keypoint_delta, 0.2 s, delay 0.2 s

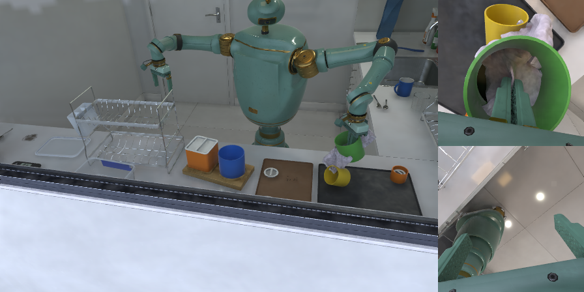R -347 733 1620, 0 100 0, -71 0 70, 110. L 476 807 1104, 0 100 0, -21 0 98, 3. Base. Camera 994, -4 57 82, 100 7 0

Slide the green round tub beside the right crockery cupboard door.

R500500500 L496497501503499495497499504 B500500500
